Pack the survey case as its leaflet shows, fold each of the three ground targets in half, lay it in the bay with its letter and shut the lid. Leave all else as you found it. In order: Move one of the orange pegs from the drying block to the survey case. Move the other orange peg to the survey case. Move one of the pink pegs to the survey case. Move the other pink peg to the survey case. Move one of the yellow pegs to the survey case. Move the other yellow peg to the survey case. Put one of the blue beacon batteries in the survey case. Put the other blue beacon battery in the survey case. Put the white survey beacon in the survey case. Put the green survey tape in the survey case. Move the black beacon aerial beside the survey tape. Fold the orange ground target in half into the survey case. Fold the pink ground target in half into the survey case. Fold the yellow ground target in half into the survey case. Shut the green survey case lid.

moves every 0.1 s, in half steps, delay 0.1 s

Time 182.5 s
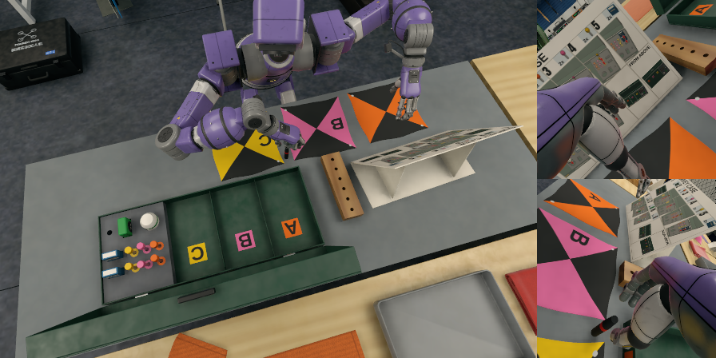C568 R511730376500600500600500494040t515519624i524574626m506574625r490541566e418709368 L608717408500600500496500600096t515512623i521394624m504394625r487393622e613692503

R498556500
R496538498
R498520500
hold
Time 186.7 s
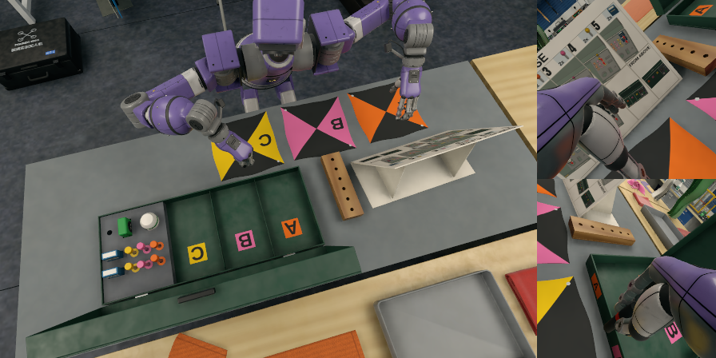C568 R468719356501600500583499444007t514533624i525554626m506555625r490543556e385699402 L608717408500600500496500600096t515512623i521394624m504394625r487393622e613691503

R411496464500538502500
R416496467498536502500
R416498467498538500500
R418498465500538500500
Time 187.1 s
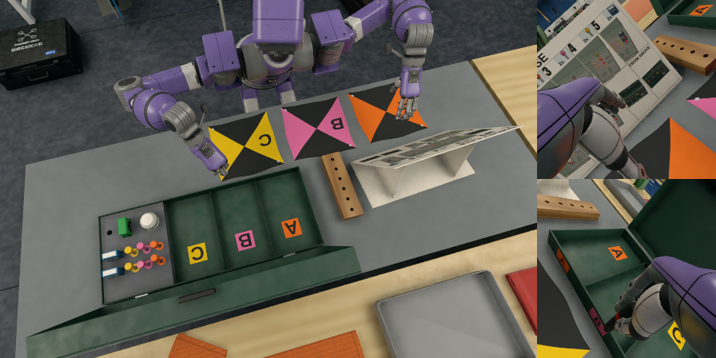C568 R450718349500600500565500424007t514533624i525554626m506555625r490543556e380695414 L608717408500600500496500600096t515512623i521394624m504394625r487393622e613691503

R418498465500536502500
R415496463500536502500
R413496464500538500500e495500518
R413496464500538500500t504513497i497489496m500497499
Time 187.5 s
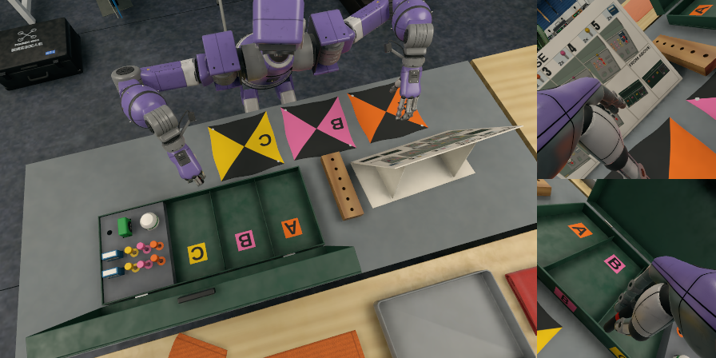C568 R432717341500600500542500409007t514533624i525554626m506555625r490543556e379694420 L608717408500600500496500600096t515512623i521394624m504394625r487393622e613692503

R415498463498536502500
R415498463498538502500
R415498463500538502500
R413498462500536500500
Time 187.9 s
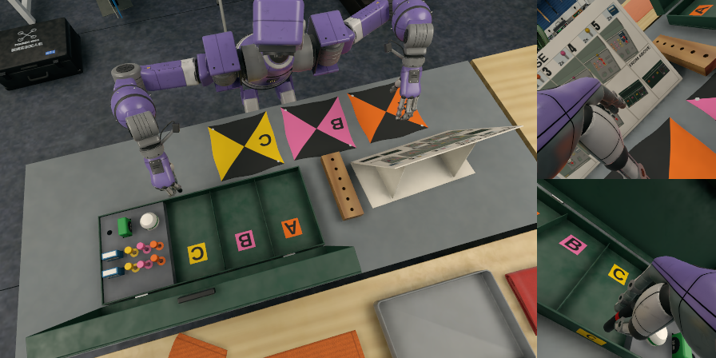C568 R414717333500600500516500401007t514533625i525554626m506556625r490543556e379694420 L608717408500600500496500600096t515512623i521394624m504394625r487393622e613692503

R409500460500534500500
R407502458498530502500
R407504452498526502500
R407504450500524502500
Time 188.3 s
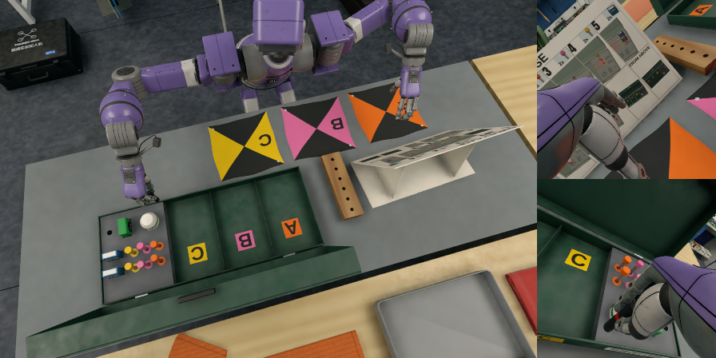C568 R397717326501600500495500400007t514533625i525554626m506556625r490543556e379694418 L608717408500600500496500600096t515512623i521394624m504394625r487393622e613692503

R405504450500524502500e513512453
R402502448498524502500e519510447 Le502502500
R404500448498524502500e524510440
R404504446498524502500e531508428
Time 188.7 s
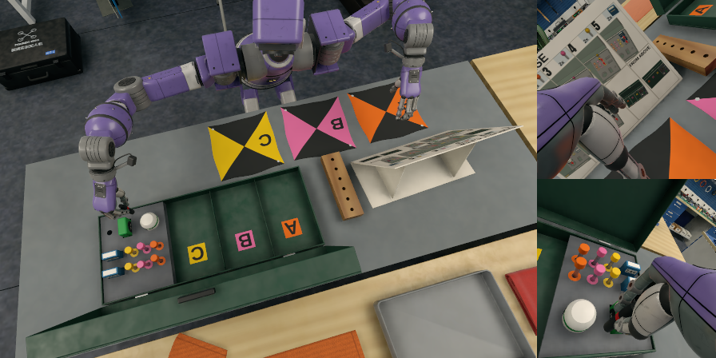C568 R375718314501600500475500403007t514533625i525554626m506556625r490543556e384698405 L608717409500600500496500600096t515512623i521394624m504394625r487393622e613692503

R411508450500522502500
R433524458500516502500
R458540469498510502500
R479542479498506504500
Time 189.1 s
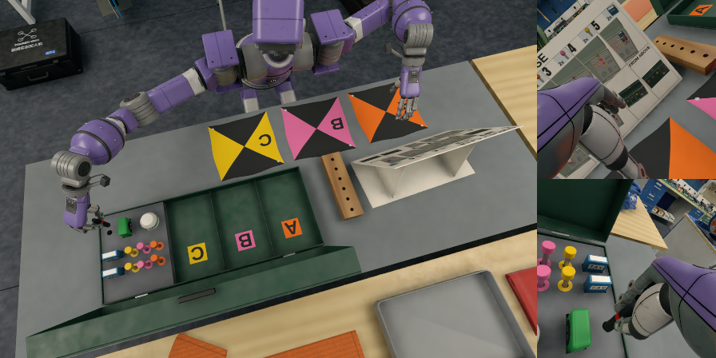C568 R358721305501600501462501408007t515533625i525554626m506556625r490543556e391698392 L608717408500600500496500600096t515512623i521394624m504394625r487393622e613692503

R493534488
R500520494
hold
hold
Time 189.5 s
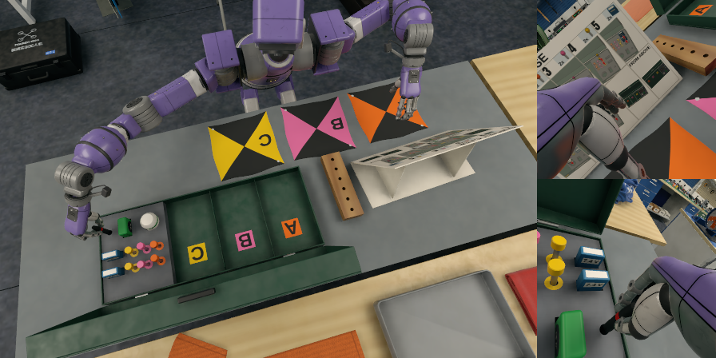C568 R357727303500600500460500408007t515533625i525554626m506556625r490543556e391700392 L608717408500600500496500600096t515512623i521394624m504394625r487393622e613692503

Rt505513496m500497499
hold
hold
R500500502498500500500
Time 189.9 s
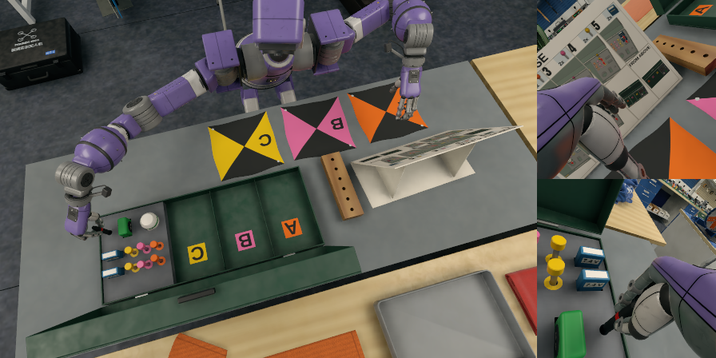C568 R357727303500600500460500408007t515533625i525555626m506556625r490543556e391700392 L608717408500600500496500600096t515512623i521394624m504394625r487393622e613692503

hold
R500502504496500498500
R500504504
R498510504496500498500
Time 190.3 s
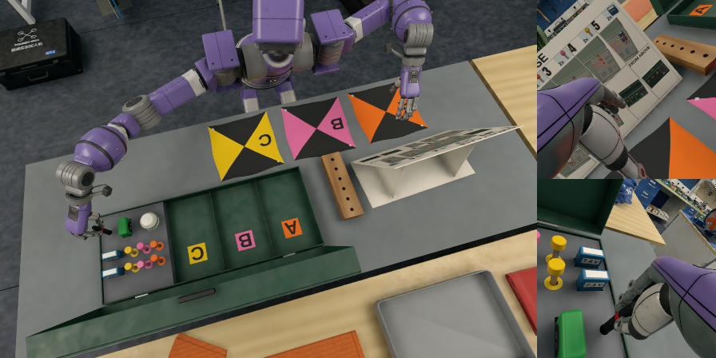C568 R357728303500600498460498408007t515533625i525555626m506556625r490543556e390701394 L608717408500600500496500600096t515512623i521394624m504394625r487393622e613692503

R500514502
R500516502
R500516502
R500512500
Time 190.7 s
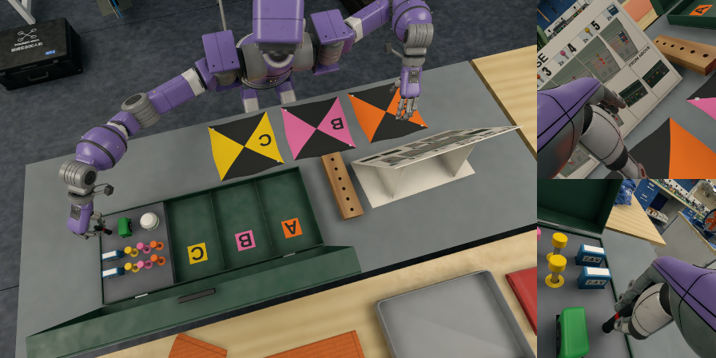C568 R357731304501600497460497408007t515533625i525555626m506556625r490543556e388702396 L608717408500600500496500600096t515512623i521394624m504394625r487393622e613692503

R500508500
hold
R500502500
hold
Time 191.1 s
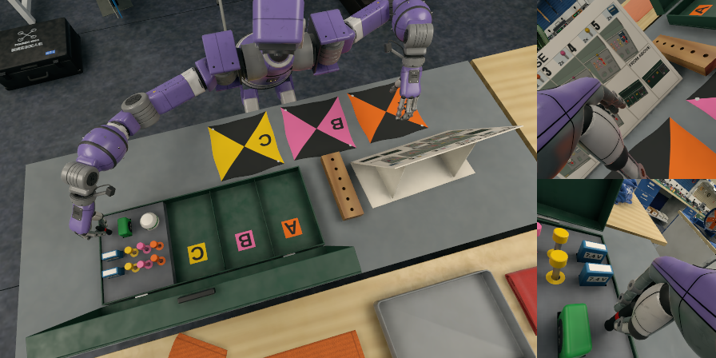C568 R357732304501600496460497408007t515533625i525555626m506556625r490543556e388702396 L608717408500600500496500600096t515512623i521394624m504394625r487393622e613692503

hold
R500504500
R500508500
R500514500t503512496m500498499
R500516500
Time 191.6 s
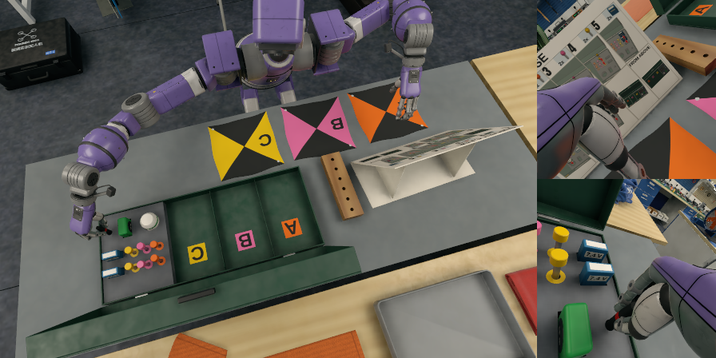C568 R357733304501600497460497408007t515533625i525555626m506556625r490543556e388702397 L608717408500600500496500600096t515512623i521394624m504394625r487393622e613692503

R500520502
R500520502
R500516500
R500512500
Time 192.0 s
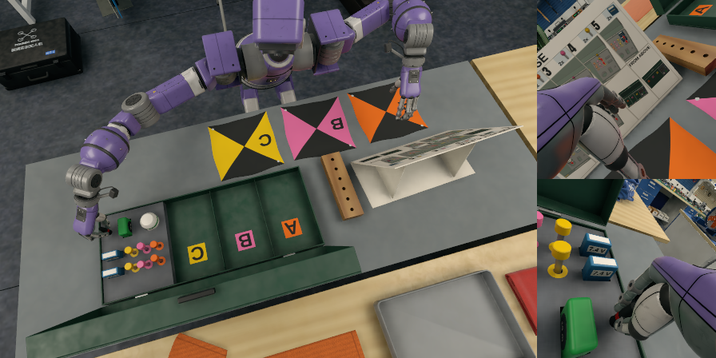C568 R357737304501600496460497408007t515533625i525555626m506556625r490543556e388703398 L608717408500600500496500600096t515512623i521394624m504394625r487393622e613692503

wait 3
Rt502506499i498494498m500499500
Rt500499500i500499500m500499500
Ri500501500m500501500
Rt500499500i500502500m500502500
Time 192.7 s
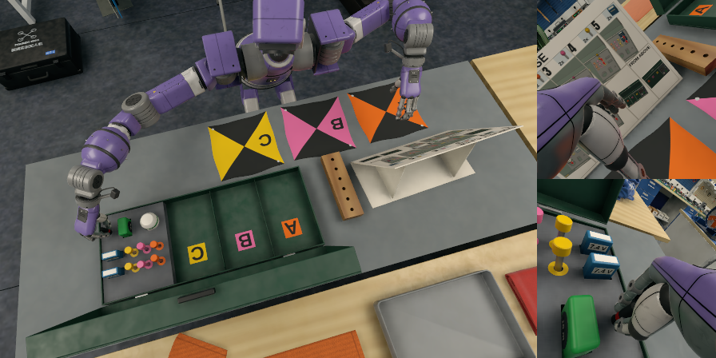C568 R357738304501600496460497408009t515532625i525556627m506556625r490543556e387704398 L608717408500600500496500600096t515512623i521394624m504394625r487393622e613692503

Rt500498500i499502500m500503500
Rt500497500i500503500m500504500
Rt500493500i499512499m500510500r500499504
Rt500490500i499515500m500513500r500498506
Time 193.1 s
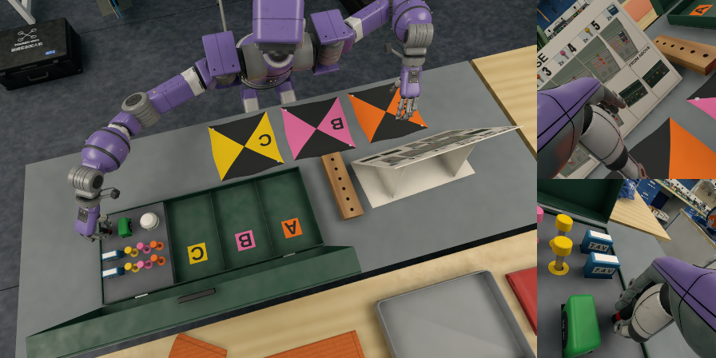C568 R357738304501600497460497408015t515529625i525559627m506560625r490543556e388704398 L608717408500600500496500600096t515512623i521394624m504394625r487393622e613692503

Rt500493500i499511499m500510500r500498506
Rt500498500r500499505
Rm500501500r500500504
hold
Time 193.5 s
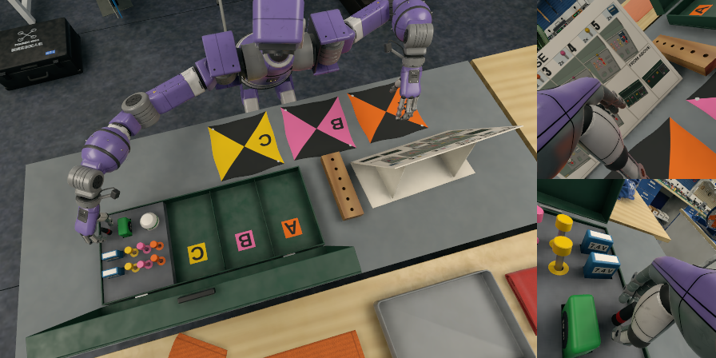C568 R357738304501600497460497408034t515522625i524571626m506571625r490540564e388704398 L608717408500600500496500600096t515512623i521394624m504394625r487393622e613692503

hold
hold
R500488500
R498472498
R500452498
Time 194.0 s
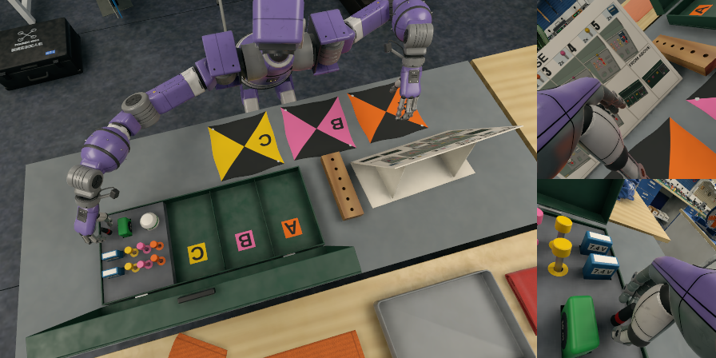C568 R357737304501600496460497408034t515523625i524572625m506571625r490541566e388703398 L608717408500600500496500600096t515512623i521394624m504394625r487393622e613692503

R504440500500498500500
R520428505500492500500
R539428509500484500500
R557452516500474502500
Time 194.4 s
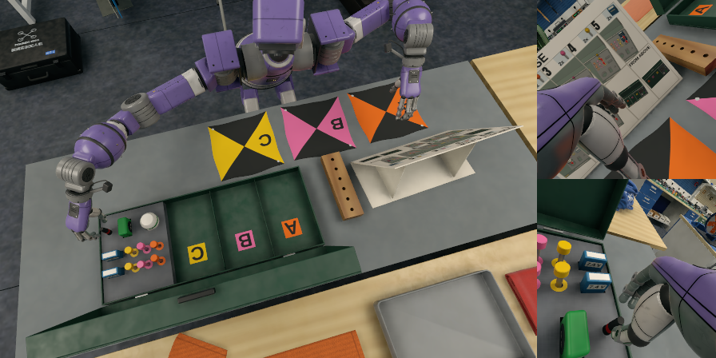C568 R359724304501600496464497407034t515523625i524572625m506571625r490541566e389701395 L608717408500600500496500600096t515512623i521394624m504394625r487393622e613692503

R572478521500468502500
R576494525502466502500
R578496527502464500500
R580496525502464498500
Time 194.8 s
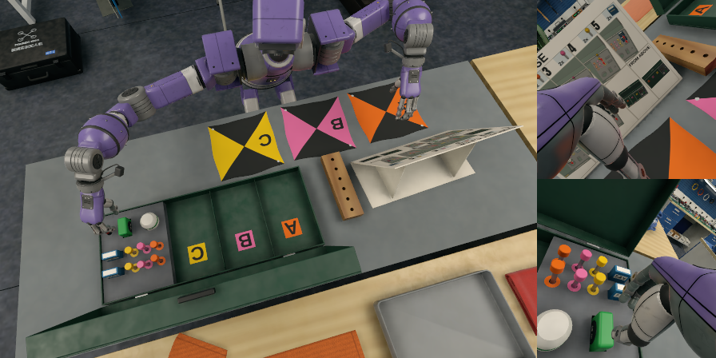C568 R376719310500600497489497401034t515523625i524572625m506571625r490541566e384699403 L608717408500600500496500600096t515512623i521394624m504394625r487393622e613692503

R582494523502464498500
R582494525504464500500
R578496525504464500500
R578496525502464500500
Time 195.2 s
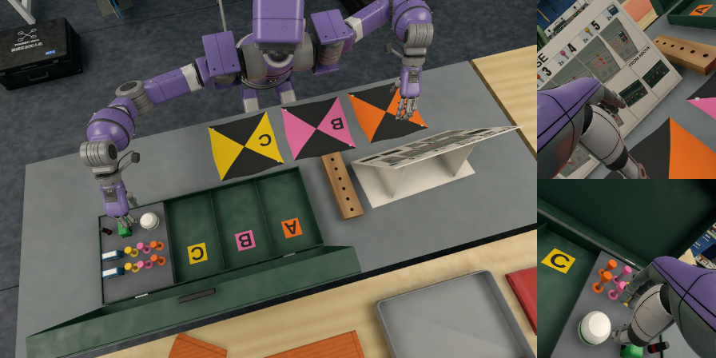C568 R392717315500600499515499401034t515523625i524572625m506571625r490541566e383698407 L608717408500600500496500600096t515512623i521394624m504394625r487393622e613692503

R578496523502466500500
R569496520502470500500
R561496516502474498500
R545498511502480498500
